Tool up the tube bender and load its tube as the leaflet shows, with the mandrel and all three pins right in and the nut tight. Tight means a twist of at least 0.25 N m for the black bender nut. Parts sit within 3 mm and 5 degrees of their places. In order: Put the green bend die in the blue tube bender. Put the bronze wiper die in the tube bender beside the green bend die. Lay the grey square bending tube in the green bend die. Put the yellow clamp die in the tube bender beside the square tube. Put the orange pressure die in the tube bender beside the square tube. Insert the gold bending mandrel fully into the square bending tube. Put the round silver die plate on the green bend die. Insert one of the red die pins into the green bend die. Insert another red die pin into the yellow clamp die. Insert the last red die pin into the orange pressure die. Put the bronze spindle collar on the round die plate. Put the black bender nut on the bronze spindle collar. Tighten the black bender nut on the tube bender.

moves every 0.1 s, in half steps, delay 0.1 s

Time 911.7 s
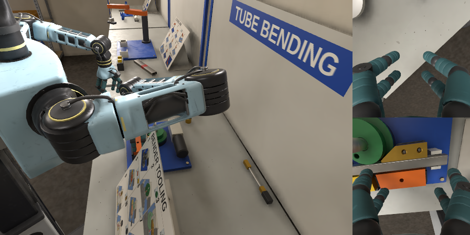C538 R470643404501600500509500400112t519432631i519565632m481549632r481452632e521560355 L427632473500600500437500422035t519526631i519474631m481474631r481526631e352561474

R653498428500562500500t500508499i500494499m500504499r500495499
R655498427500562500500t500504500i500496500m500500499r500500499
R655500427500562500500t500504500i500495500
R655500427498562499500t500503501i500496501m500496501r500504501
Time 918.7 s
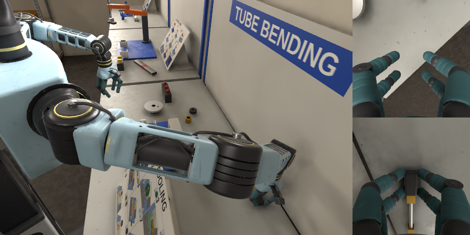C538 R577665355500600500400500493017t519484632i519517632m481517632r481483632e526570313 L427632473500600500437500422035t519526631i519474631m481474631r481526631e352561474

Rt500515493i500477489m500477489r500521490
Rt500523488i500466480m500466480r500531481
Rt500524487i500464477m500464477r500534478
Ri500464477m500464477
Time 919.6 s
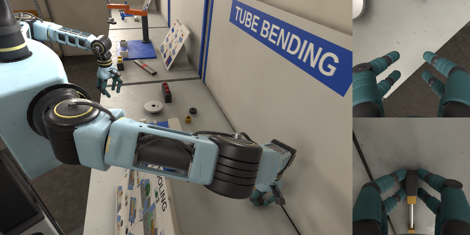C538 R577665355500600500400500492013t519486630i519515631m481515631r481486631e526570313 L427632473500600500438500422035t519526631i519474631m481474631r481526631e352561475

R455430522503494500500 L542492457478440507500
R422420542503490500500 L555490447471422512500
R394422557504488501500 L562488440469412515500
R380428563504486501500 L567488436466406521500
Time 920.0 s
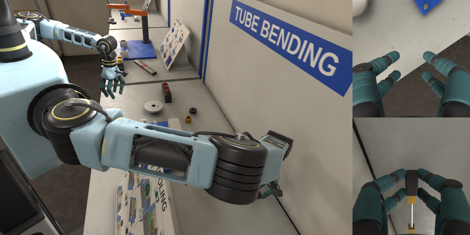C538 R572656358500600501401500490013t519486630i519515631m481515631r481486631e525566307 L433631467497599490461489408035t519526631i519474631m481474631r481526631e359560477

R380436563504486501500 L568488432467406527500t500503500i500497500m500497500r500503500e583492513
R402448550503488503500e497482492 L570488433467406532500
R428462538503490503500e500484503 L571488432469406537500
R458478522 L570488433469408542500
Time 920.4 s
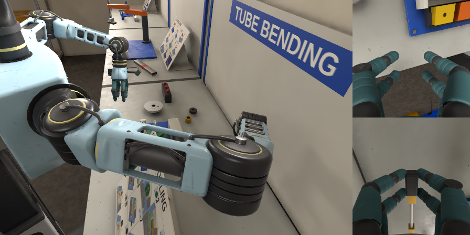C538 R554646367501600502401501483013t519486630i519515631m481515631r481486631e524562302 L444629457494595470512471405039t519528631i519472631m481472631r481528631e372559479

L571488432470410545500
L570488431471414549500
L570488431470416553500t500504500i500496500m500496500r500504500
L568488432472418558500
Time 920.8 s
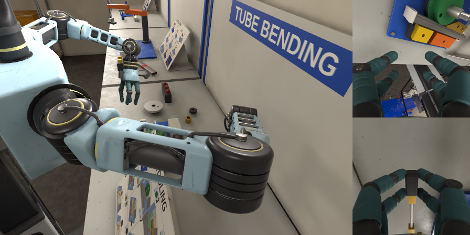C538 R550644370500600503402500480013t519486630i519515631m481515631r481486631e524560302 L455628446491587452561467428041t519529631i519471631m481471631r481529631e386560479

L568488432472420563500i500496500
Rt500522489m500463477 L570488433473424566500
L568490432474426570500
L568490432475430573500
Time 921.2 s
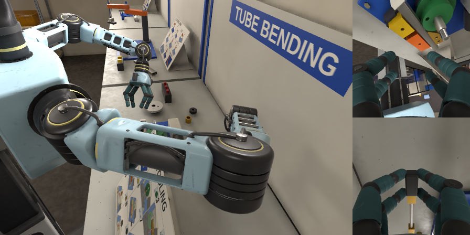C538 R550644370500600503402500480013t519486630i519515631m481515631r481486631e524560302 L466625435489575435593485466049t519533631i519468631m481468631r481532631e399562477

L568490432475434576500
L566490435475440576500e580524458
L559492440477448573500
Ri500463476 L546492452483460559500
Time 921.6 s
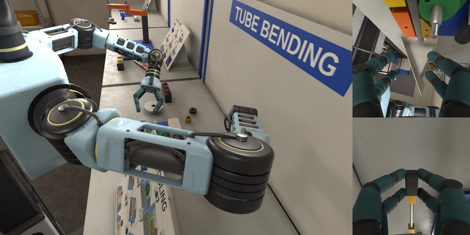C538 R550644370500600503402500480013t519486630i519515631m481515631r481486631e524560302 L477624425487561421597522501049t519533631i519467631m481467631r481533631e411566471

L533494465486472544500
L517496480492484525500
hold
hold
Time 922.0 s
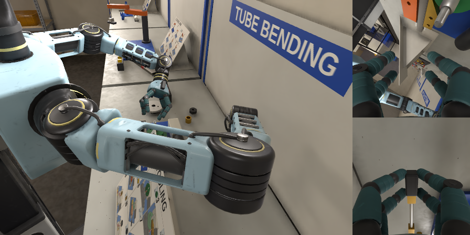C538 R550644370499600503402500480013t519486630i519515631m481515631r481486631e524560302 L483623418486551415587548514049t519533631i519467631m481467631r481533631e419569466

hold
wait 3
R494496500
L494498500
hold
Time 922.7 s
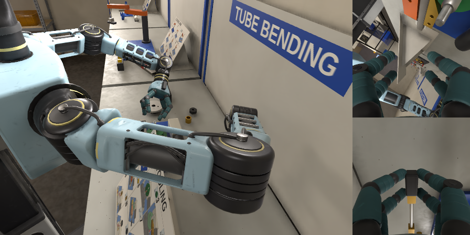C538 R549644370499600503402500480013t519486630i519515631m481515631r481486631e524560302 L484623418487549414585551516049t519533631i519467631m481467631r481533631e419569466

hold
hold
hold
B492498500
B478493500
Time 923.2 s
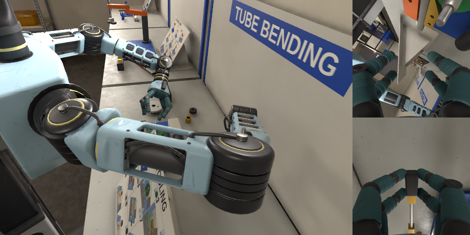C538 R549644370499600503402500480013t519486630i519515631m481515631r481486631e524560302 L484622418487549414585551516049t519533631i519467631m481467631r481533631e419569466

L494498495 B463488500
B451485499
Rt499521490m500463476 B445484499
B444483500
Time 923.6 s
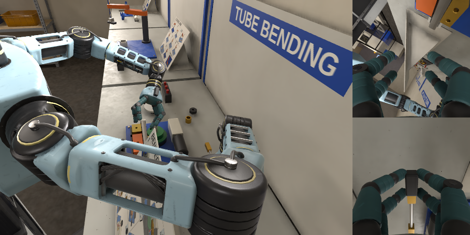C538 R541644355500600503402500480013t519486630i519515631m481515631r481486631e517560289 L476622403486549414585551515049t519533631i519467631m481467631r481533631e412569455

B449484500
B459487500
B473492499
hold
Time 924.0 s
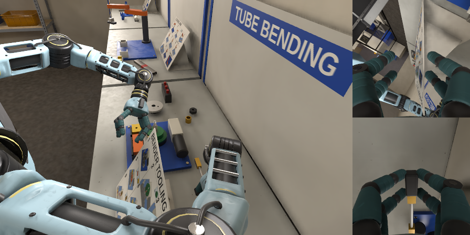C538 R531644338500600503402500480013t518486630i519515631m481515631r481486631e506560272 L465622385486549414585550516049t519533631i519467631m481467631r481533631e402569436

hold
hold
hold
hold
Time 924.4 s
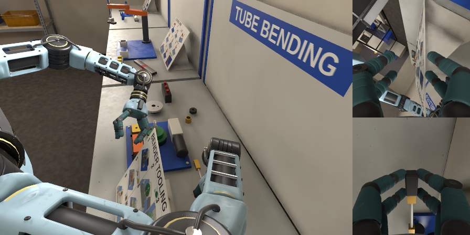C538 R531644338499600503402500480013t518486630i519515631m481515631r481486631e505560269 L465623385486549414585551515049t519533631i519467631m481467631r481533631e400569433

hold
hold
hold
hold
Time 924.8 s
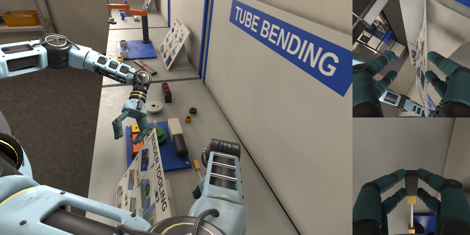C538 R530644336500600503402500481013t518486630i519515631m481515631r481486631e505560268 L465622384486549414585551516049t519533631i519467631m481467631r481533631e400569433

L501506496
L505516488
L512534476
L520552470
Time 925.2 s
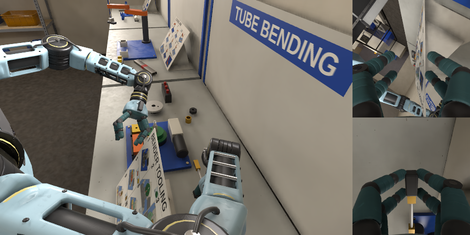C538 R530644337499600503402500481013t518486630i519515631m481515631r481486631e505560269 L466624383486549414585551515049t519533631i519467631m481467631r481533631e401570433

L521562457
L517564449500498500500
L508556441
L499546442
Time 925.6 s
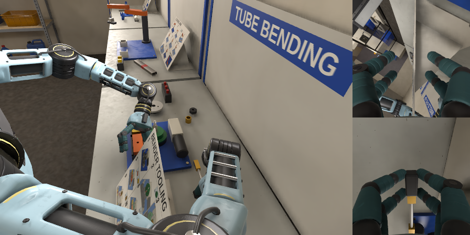C538 R530644337499600503402500481013t518486630i519515631m481515631r481486631e505560269 L469633377486549414585551515049t519533631i519467631m481467631r481533631e405575428

R496496499 L493536447
L490528453
L491520464
L494514474
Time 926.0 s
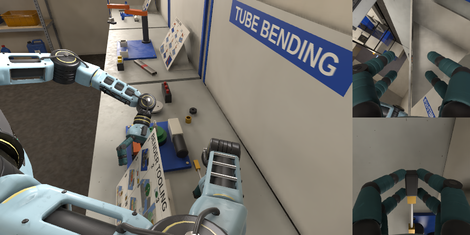C538 R530644337499600503402500481013t518486630i519515631m481515631r481486631e505560268 L469639369486549414585551516049t519533631i519467631m481467631r481533631e407579425

hold
hold
hold
Rt500521491i500463475 Lt500495500i500505500m500505500r500495500
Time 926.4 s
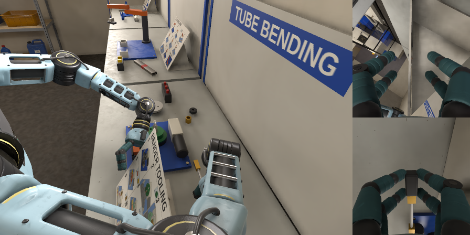C538 R530644337499600503402500481013t518486630i519515631m481515631r481486631e505560268 L469641366487549414585551516049t519533631i519467631m481467631r481533631e407580424

hold
Lt500495500i500505500r500495500
Lt500495500i500505500m500505500r500495500
Lt500495500i500505500r500495500
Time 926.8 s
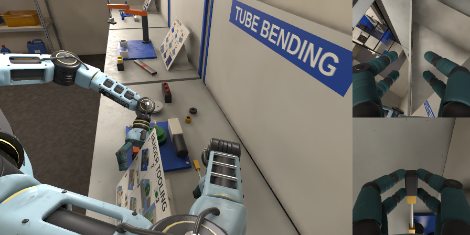C538 R530644337499600503402500481013t518485631i519515631m481515631r481485631e505560268 L469641366487549414585551516039t519527631i519472631m481472631r481528631e407580424

L496498499t500495500i500505500m500505500r500495500
Lt500495500i500505500m500504500r500495500
Lt500495500i500505500m500504500r500495500
Lt500495500i500505500m500504500r500495500
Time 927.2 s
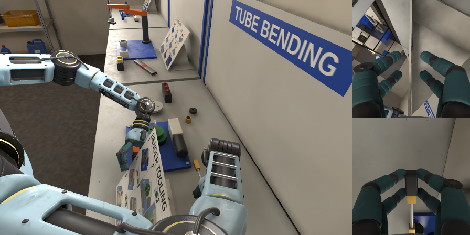C538 R530644337499600503402500481013t518485631i519515631m481515631r481485631e505560268 L468641366487549414585551516027t519521631i519477631m481477631r481522631e407580425

Lt500495500i500505500m500504500r500495500
Lt500495500i500505500m500504500r500495500
Lt500495500i500505500m500504500r500495500
Lt500495500i500505500m500504500r500495500
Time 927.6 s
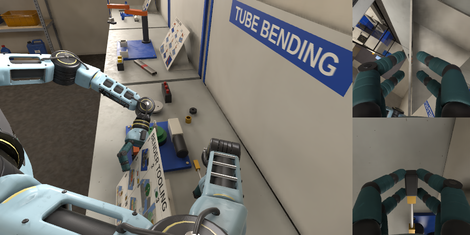C538 R530644337499600503402500481013t518485631i519515631m481515631r481485631e505560268 L468641366487549414585551516015t519515631i519483631m481481631r481516631e407580425

Lt500495500i500505500m500504500r500495500
Lt500495500i500505500m500504500r500495500
Lt500495500i500505500m500504500r500495500
Lt500495500i500505500m500504500r500495500
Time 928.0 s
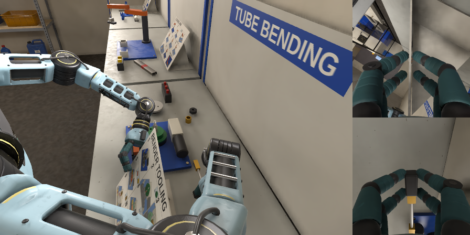C538 R530644337499600503402500481013t518485631i519515631m481515631r481485631e505560268 L468641366487549414585551516003t519509631i519489631m481486631r481511631e407580425

Li500505500m500504500r500495500
Lt500500499i500499500m500504500r500495500
Lt500500499m500504500
Lt500498499i500503499m500501500r500499499
Lt500489495i500518492m500513493r500486492
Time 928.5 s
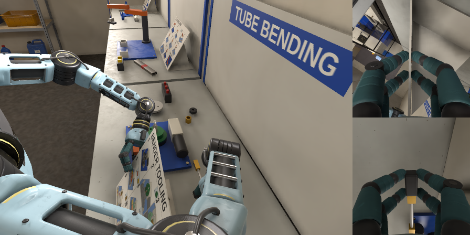C538 R530644337499600503402500481013t518485631i519515631m481515631r481485631e505560268 L468641366487549414585551516000t519506631i519490631m481490631r481506631e407580425

Lt500481490i500530483m500526485r500473483
Lt500476485i500536474m500533476r500466474
Li500535475m500532478
Lr500468476
L494498500
L493498499
L488498498500498500500
L487498497
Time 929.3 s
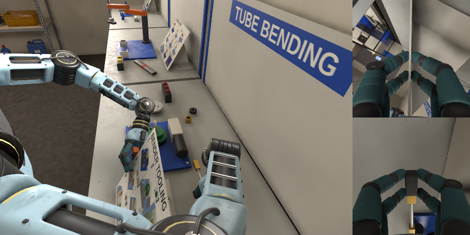C538 R530644337499600503402500481013t518485631i519515631m481515631r481485631e505560268 L468641366487549414585551516000t519504630i519492631m481492630r481504630e407580425

L484498497500496500500
L484498497
L484498497500496500500
L487498497
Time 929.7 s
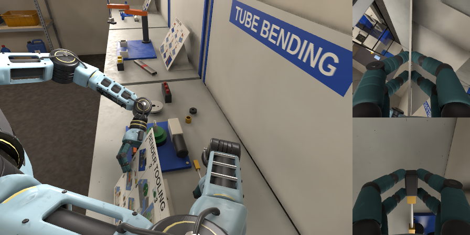C538 R530644337499600503402500481013t518485631i519515631m481515631r481485631e505560268 L467641366488549414584551517000t519504630i519492631m481492630r481504630e405580427

hold
hold
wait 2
L491498498501498498500
L485498496501496498500
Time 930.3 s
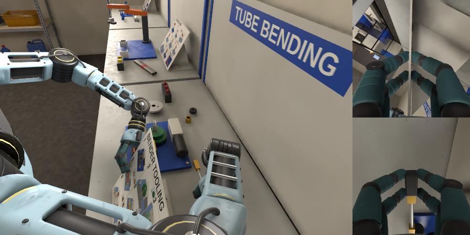C538 R530644337499600503402500481013t518485631i519515631m481515631r481485631e505560268 L465641365489549414584551518000t519504630i519492631m481492630r481504630e404579428

L472498492500492500500
L458496488500490500500
L446498483500486500500
L437498478500484500500e448482540
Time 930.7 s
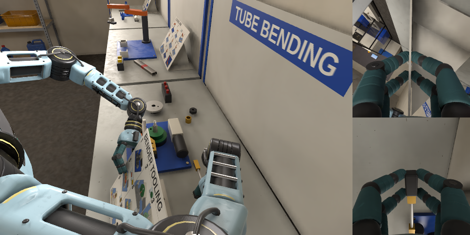C538 R530644337499600503402500481013t518485631i519515631m481515631r481485631e505560268 L463641365491550414584551521000t519504630i519492631m481492630r481504630e401578431

L431498476500482500500t500478487m500532478
L431498473500482500500
Rt501521490i499463475m499463475r499534478 L431498470500482500500
L432498469498482499500
